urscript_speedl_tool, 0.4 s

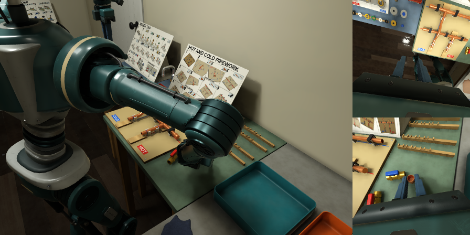R 108 641 655, 34 68 65, 89 -2 -46, 19. L -296 320 1059, 0 100 0, 57 0 -82, 30. Base. Camera 683, 0 58 82, 100 -1 0

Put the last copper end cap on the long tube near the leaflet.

speedl(in_tool([0.086, -0.005, 0.026, 0.01, -0.38, -0.35]), a=5) # right
rq_move(255) # right
speedl(in_tool([0.000, 0.000, 0.000, 0.00, 0.00, 0.00]), a=5) # left
rq_move(185) # left
set_base([0.000, 0.000, 0.000])
